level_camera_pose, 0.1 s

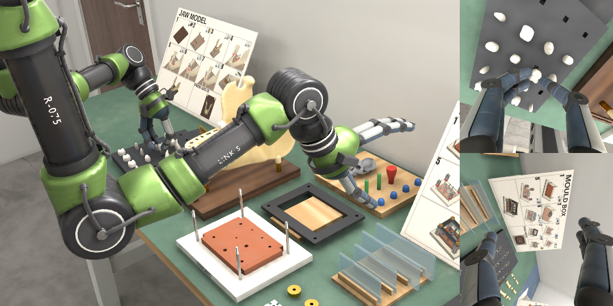R 216 548 883, 81 48 34, 41 -87 27, 126, tips 0 -75 146, 12 74 147, -12 74 147. L -260 751 1405, 0 100 0, 81 0 -59, 11, tips 0 12 145, 12 -15 146, -12 -18 147. Base. Camera 809, -5 49 87, 100 10 0
R554637471581548534541413527126t500500500i500500500m500500500 L435688601500600500581500441011t500500500i500500500m500500500 B500500500

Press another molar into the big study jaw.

L439680598500600500581500441000t500493497i500510497m500499500
